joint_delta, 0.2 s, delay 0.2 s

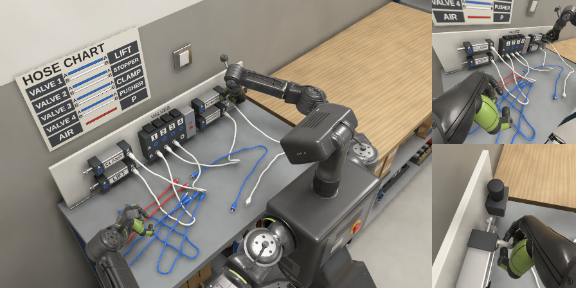R joints 88 29 -75 62 57 -93 140, 681 -257 129, 50 31 -81, -12 -90 -42, 2, tips 16 34 106, 18 58 108, 7 45 63, -10 42 56, -22 42 51. L joints 108 100 -97 110 131 -64 4, 362 341 182, -17 -65 -74, -97 26 -1, 14, tips 17 -26 107, 17 -68 108, 7 -44 74, -10 -41 66, -21 -39 60. Torso joints 377. Base. Camera -284 616 1147, 55 -46 -70, -67 -74 -4

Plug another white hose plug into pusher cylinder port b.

R499503500506500499503498t504517490i503483489m500500500r500500500l500500500 L500501501502500500501501i500500500m500500500l500500500 B500500500
